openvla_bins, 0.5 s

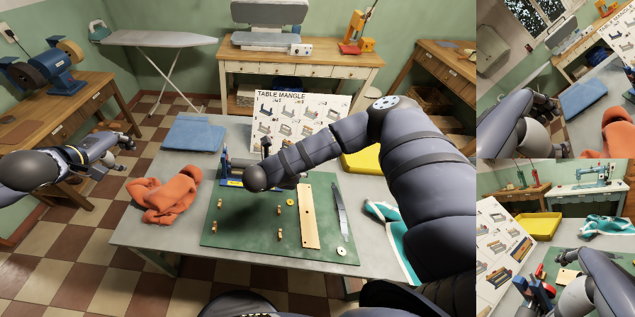R 168 37 680, 9 -6 99, 99 10 -8, 96, tips 15 -12 123, 24 104 125, 6 106 125, -10 40 66, -21 39 59. L -318 -4 540, 5 36 93, -15 93 -35, 44, tips 15 -17 125, 21 -77 126, 4 -76 125, -12 -77 122, -27 -79 109. Base. Camera 708, 0 -66 -76

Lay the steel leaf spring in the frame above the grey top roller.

143 135 123 116 127 129 255 128 131 128 128 126 128 128 128 128 128 128 128 128 128 128 128 128 128 128 128 128 117 128 128 128 128 128 128 128 128 128 128 128 128 128 128 128 128 128 128
